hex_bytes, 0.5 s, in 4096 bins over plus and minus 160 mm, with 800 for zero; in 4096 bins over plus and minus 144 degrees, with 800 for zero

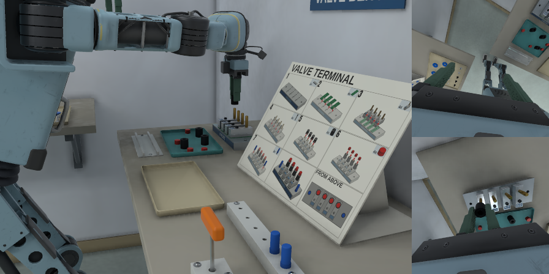R 93 255 1347, 0 100 0, 26 0 -97, 23. L -312 -9 1492, 0 100 0, 44 0 -90, 110. Base. Camera 381, 0 28 96, 100 1 0

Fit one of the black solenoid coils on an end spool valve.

8048098B27FB7F8800DEC800800800800800800000800800800
